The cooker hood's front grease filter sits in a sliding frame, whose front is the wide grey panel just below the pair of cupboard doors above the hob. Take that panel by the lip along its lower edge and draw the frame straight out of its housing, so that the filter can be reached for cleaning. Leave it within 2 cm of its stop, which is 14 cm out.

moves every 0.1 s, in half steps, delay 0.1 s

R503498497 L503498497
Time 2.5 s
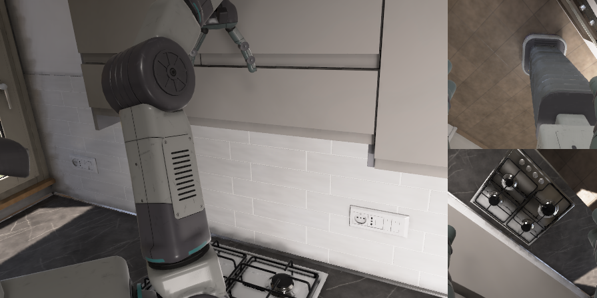C521 R494536469500600500403500474126t500425646i512574647m488574647e471524388 L330584425500600500597500526126t500575645i512426647m488426647e284568355

R506510493497502499500t500506500i500494500m500494500
R511530491493504494500t500512500i500489500m500489500e469506505
R520550485489504490500t500511500i500489500m500489500e456508504 L501496497
R523566483486504489500t500509499i500490499m500490499
R532582477485504487500t500507500i500489500m500489500
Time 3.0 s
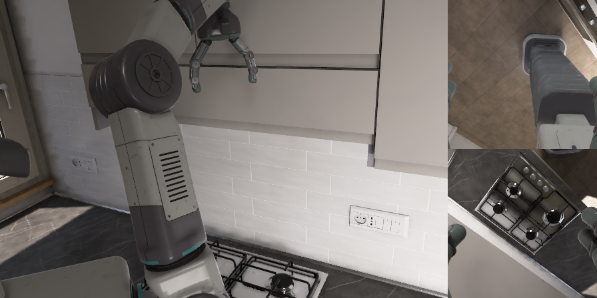C521 R497546467506600493403504476106t500438646i512561647m488561647e464525388 L330584425500600500597500526126t500575645i512426647m488426647e284568355

R543594473485504485500t500506500i500489500m500489500
R547596468487502486500t500506500i500490500m500490500e470504487
R548596470490500487500t500506500i500496500m500496500e477502488
R552596473494498485500t500507500i500496500m500496500e479504492
R554598479494496485500t500500501i500497500m500497500e483506501
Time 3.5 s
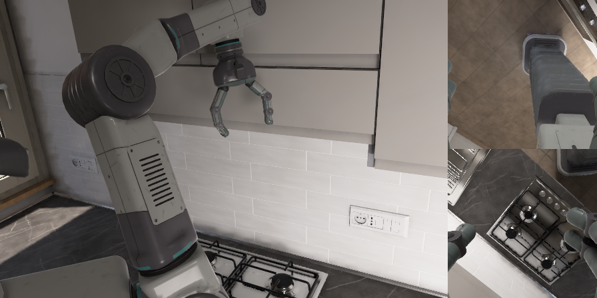C521 R509571460518597483404513477085t500447646i512549647m488549647e457526385 L330584424500600500597500526126t500575645i512426647m488426647e284568355

R552598484495494485500t500511500i500487499m500487499e486506504
R551600486499494483500t500502500i500499500m500499500e487506506
R552602488501492482500t500507499i500497500m500497500e486506508 L502498499
R552600490503492481500t500498499i500506500m500506500e494506511
R557596497506490478500i500504500m500504500e502504514
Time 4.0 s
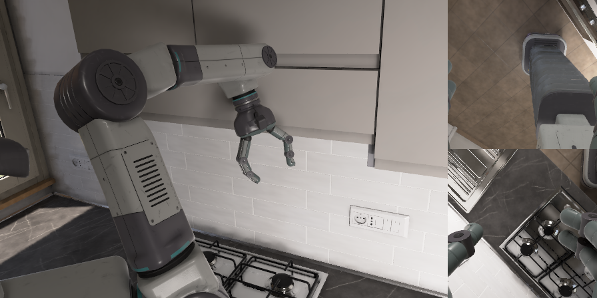C521 R522597457533593483408527471073t500454646i512544647m488544647e454528387 L330584425500600500597500526126t500575645i512426647m488426647e284568355

R564596502508490474500t500498500e503508523
R571588513511488471500e497514534
R572576521514488468500e491520545
R574560529515488465500e488526551
R572548534517488464500e485530557
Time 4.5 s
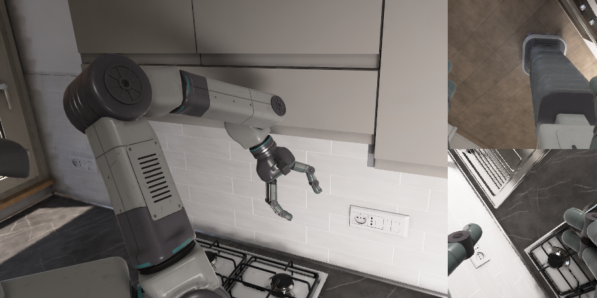C521 R540619461557582495422552466078t500452646i512547647m488547647e454531396 L330584424500600500597500526126t500575645i512426647m488426647e284568355

R571538539517488464500e484536559
R568528540517486464500
R566524541518486466500
R565518544520484465500
R562516547518484466500
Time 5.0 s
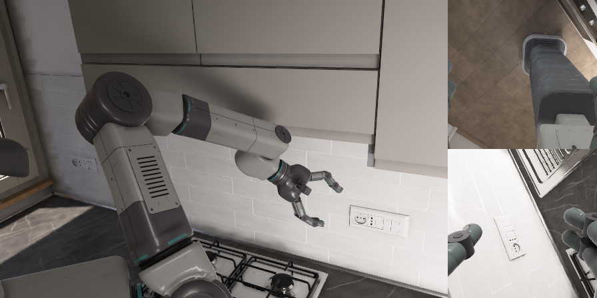C521 R558627473578560514446578468078t500452646i512547647m488547647e450543412 L330584425500600500597500526126t500575645i512426647m488426647e284569355

R561514550518484466500
R562514552518484466500
R561512550517484464500
R559510546516486462500
R553508540516488462500
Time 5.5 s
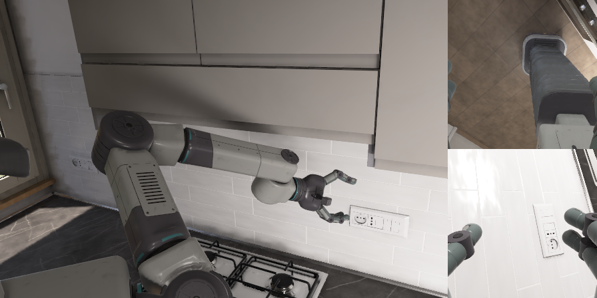C521 R572630484589535530473593473078t500452646i512547647m488547647e446561427 L330584425500600500597500526126t500575645i512426647m488426647e284569355

R546502535516488462500
R539494529516490462500
R528490525516490462500
R518488525516490462500
R503488523517488464500
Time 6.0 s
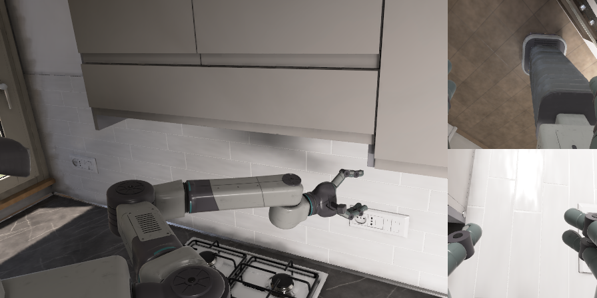C521 R583629493591497542510599486078t500452646i512547647m488547647e442612438 L330584425500600500597500526126t500575645i512426647m488426647e284569355

R489488525518486466500
R475488522519484468500
R462492519517482469500
R450492511518480470500
R441490504517478473500
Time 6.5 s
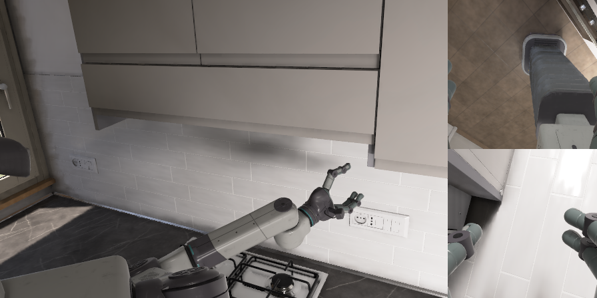C521 R575626499579466551537593504078t500452646i512547647m488547647e445654423 L330584425500600500597500526126t500575645i512426647m488426647e284569355

R431488497515476474500
R426482491515474474500
R419478485514474477500
R408474484514472477500e633598350
R402468486515472478500
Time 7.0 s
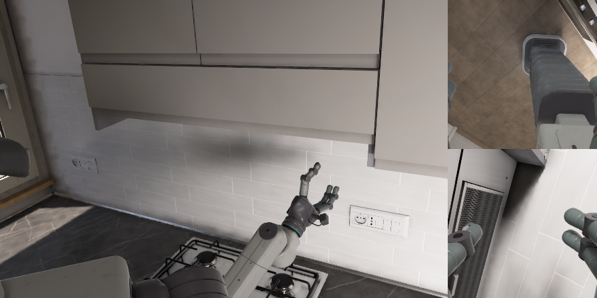C521 R555621497558445560552582524078t500452646i512547647m488547647e464684391 L330584424500600500597500526126t500575645i512426647m488426647e284569355

R396466487515472480500
R396464487517474484500
R395464489517476488500
R395460494520476491500
R401454498521478493500
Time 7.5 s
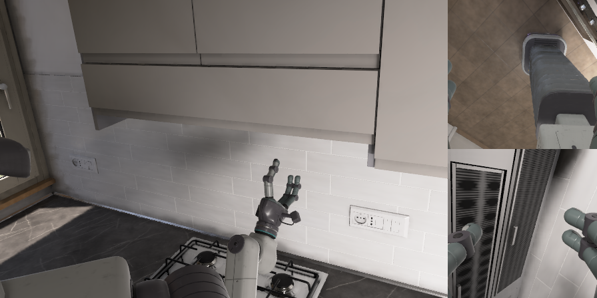C521 R527612495536430562553570548078t500452646i512547647m488547647e489690371 L331584424500600500597500526126t500575645i512426647m488426647e284568355

R407448501522480495500
R415442506523482499500
R425438513523486499500
R436436517520490500500
R447432519518492501500
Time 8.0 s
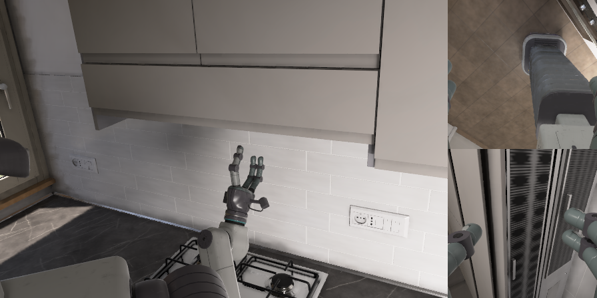C521 R505598498526419552546558567078t500452646i512547647m488547647e495687381 L330584425500600500597500526126t500575645i512426647m488426647e284568355

R458436523513494501500
R466440522511496500500
R470444522509498500500
R476452519507498501500
R479458516504498500500
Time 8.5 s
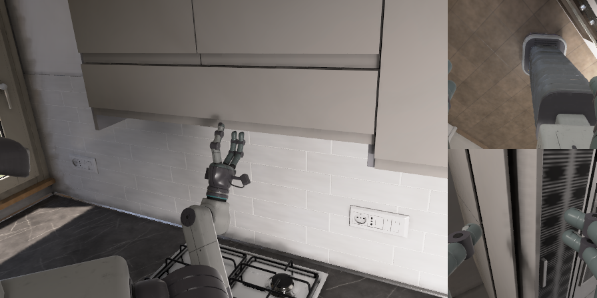C521 R495583504526414544544551574078t500452646i512547647m488547647e491683396 L330584425500600500597500526126t500575645i512426647m488426647e284568355

R482464514
R485472511502500499500
R491478508
hold
hold
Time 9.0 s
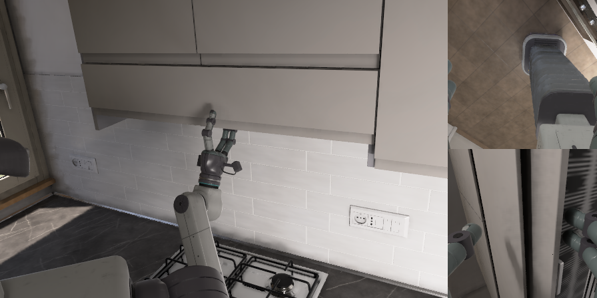C521 R492577507525413543544550575078t500452646i512547647m488547647e488680402 L330584425500600500597500526126t500575645i512426647m488426647e284568355

R503498497500498500500
hold
hold
R502500499t500506500i500495500m500495500
R503504501t500511500i500489500m500489500
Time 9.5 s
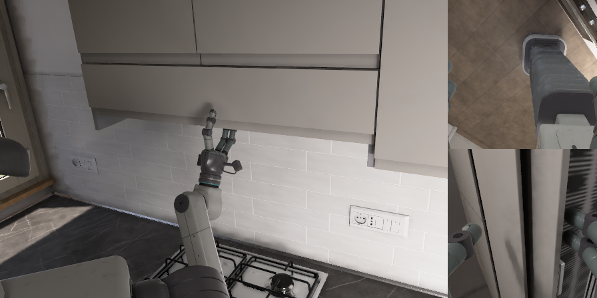C521 R492577507525413543543550575076t500453646i512547647m488547647e489681402 L330584424500600500597500526126t500575645i512426647m488426647e284568355

R503502501t500512500i500488500m500488500
Rt500511500i500488500m500488500
Rt500511500i500488500m500488500
Rt500512500i500488500m500488500
Rt500513500i500488500m500488500
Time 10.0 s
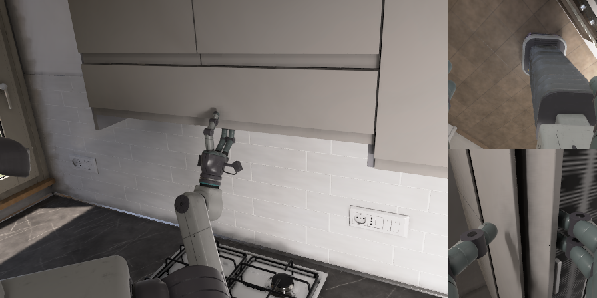C521 R492578508525413543543550575041t500471646i512529647m488529647e489680402 L330584425500600500597500526126t500575645i512426647m488426647e284568355

Rt500513500i500488500m500488500
Rt500512500i500488500m500488500
Rt500502499i500498499m500498499
Rt500510494i500491496m500491496
Rt500522488i500483492m500483492
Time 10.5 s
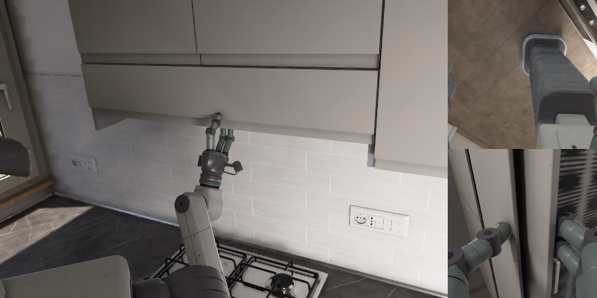C521 R492578508525413543543550575021t500482645i512521647m488521647e489680402 L331584425500600500597500526126t500575645i512426647m488426647e284568355

R498498490t500527485i500477490m500477490
R495498483t500524487i500477490m500477490
R489498474t500525487i500474489m500474489
R483500466
R475500452
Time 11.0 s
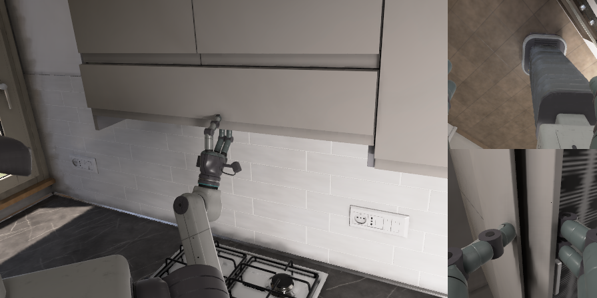C521 R491578506525413543543550575017t500486643i512520647m488520647e489681401 L331584425500600500597500526126t500575645i512426647m488426647e284568355

R470498441i500473488m500473488
R467500434
R466500432
R465500430
R467500429
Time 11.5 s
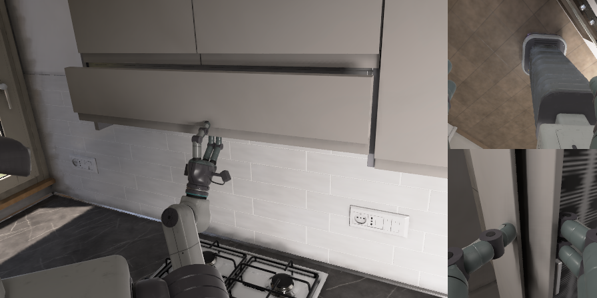C521 R482578491524413543543550575017t500486643i512521647m488521647e482686389 L330584425500600500597500526126t500575645i512426647m488426647e284568355

R469502435
R473502444
R481502456t500523489
R488502468
R492502477
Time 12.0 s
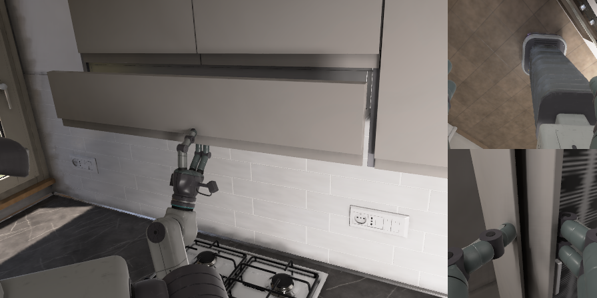C521 R476578479524413543543549576017t500486643i512520647m488520647e478688380 L330584424500600500597500526126t500575645i512426647m488426647e284568355

R495500485
hold
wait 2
Rt500518492i500479491m500479491
R503500497t500506498i500492498m500492498
Rt500499500i500501500m500501500
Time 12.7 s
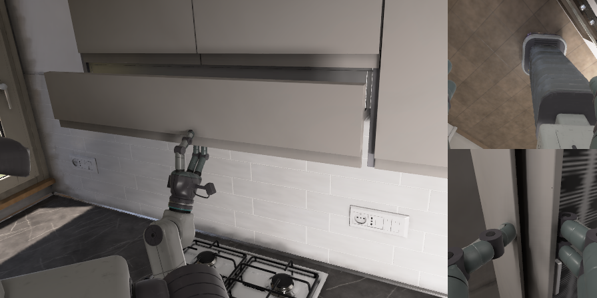C521 R475578478524413543543549576018t500486643i512521647m488521647e478689379 L330584425500600500597500526126t500575645i512426647m488426647e284568355

Rt500499500i500501500m500501500
Rt500498500i500501500m500501500
R503502497t500498500i500501499m500501499
R501512497t500493500i500505499m500505499
R500526496t500485501i500511499m500511499
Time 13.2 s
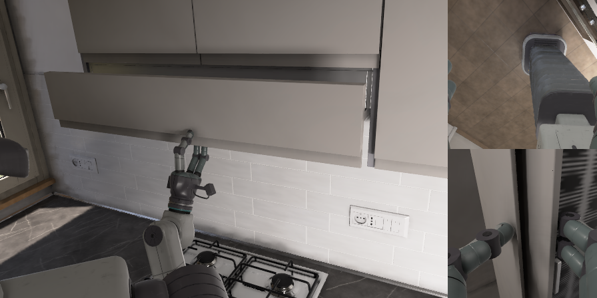C521 R475579478525413543543550575026t500482644i512525647m488525647e478689379 L330584425500600500597500526126t500575645i512426647m488426647e284568355

R498544495t500481502i500516499m500516499
R497558493t500481502i500514500m500514500
R495574489
R495582483i500503500m500503500
R491582475i500501500m500501500
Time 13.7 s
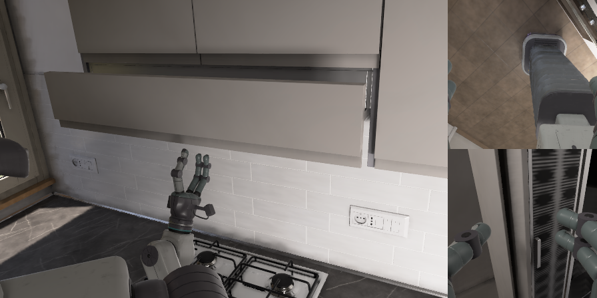C521 R473596475525413544543550575064t500459646i512541647m488541647e490690370 L330584424500600500597500526126t500575645i512426647m488426647e284568355

R488580473
R489564474
R492548477
R498524486
hold
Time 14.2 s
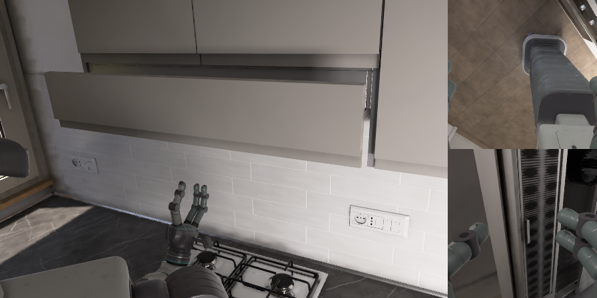C521 R470610470525413544543550575065t500458646i512541647m488541647e495689362 L330584424500600500597500526126t500575645i512426647m488426647e284568355

hold
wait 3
R505496496
hold
hold
hold
